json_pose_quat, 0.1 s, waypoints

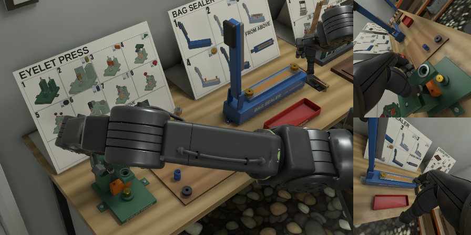R 466 89 279, 0 0 -100, 100 0 0, 81, tips 13 -10 103, 18 89 104, 3 89 105, -11 90 102, -24 88 86. L 294 572 110, 9 6 -99, -59 81 -1, 26, tips 14 -20 105, 20 -58 105, 5 -58 105, -9 -36 47, -18 -35 43. Base. Camera -425 475 939, 73 -5 -68, -5 -100 1
{"right": {"position": [0.466, 0.089, 0.279], "rotation": [0.000, -0.708, -0.707, 0.001], "gripper": 0.081, "thumb": [0.013, -0.010, 0.103], "index": [0.018, 0.089, 0.104], "middle": [0.003, 0.089, 0.105], "ring": [-0.011, 0.090, 0.102], "little": [-0.024, 0.088, 0.086]}, "left": {"position": [0.294, 0.572, 0.110], "rotation": [0.054, -0.308, 0.950, 0.014], "gripper": 0.026, "thumb": [0.014, -0.020, 0.105], "index": [0.020, -0.058, 0.105], "middle": [0.005, -0.058, 0.105], "ring": [-0.009, -0.036, 0.047], "little": [-0.018, -0.035, 0.043]}, "base": [0.000, 0.000, 0.000]}

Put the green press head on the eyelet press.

{"right": {"position": [0.465, 0.089, 0.279], "rotation": [0.000, -0.708, -0.707, 0.000]}, "left": {"position": [0.294, 0.572, 0.106], "gripper": 0.011, "thumb": [0.018, -0.054, 0.090], "index": [0.018, -0.039, 0.100], "middle": [0.005, -0.041, 0.098], "ring": [-0.008, -0.035, 0.047]}, "base": [0.000, 0.001, -0.001]}
